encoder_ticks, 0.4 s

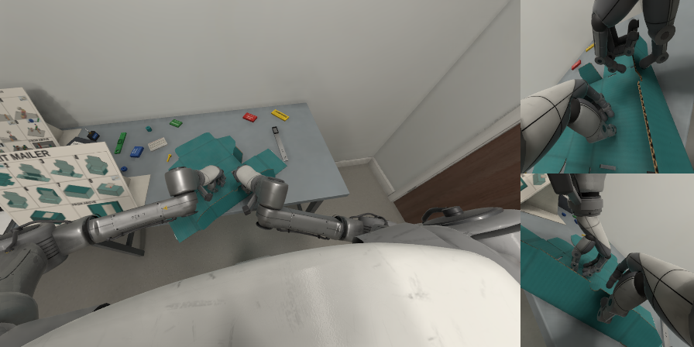R joints 10 26 -60 124 -15 -67 48, 465 -21 63, 25 11 -96, 87 41 27, 10, tips 17 32 122, 18 70 123, 7 47 79, -11 44 70. L joints 36 44 -75 118 16 -56 51, 502 75 19, 0 1 -100, -77 64 0, 14, tips 16 -35 135, 25 -65 135, 6 -66 136, -12 -67 131. Torso joints 818. Base. Head -13 58. Camera 118 -16 683, 52 -12 -85, -23 -97 0
2167,2344,1365,3454,1872,1289,2596,10,17,32,122,18,70,123,7,47,79,-11,44,70,2453,2554,1189,3391,2229,1410,2631,14,16,-35,135,25,-65,135,6,-66,136,-12,-67,131,818,0,0,2048,1895,2705

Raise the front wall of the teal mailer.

2161,2365,1355,3551,1881,1205,2583,16,16,28,122,17,73,123,7,47,80,-11,44,71,2440,2549,1186,3371,2215,1428,2628,17,15,-34,135,26,-67,136,7,-66,136,-12,-67,131,817,0,0,2048,1895,2705
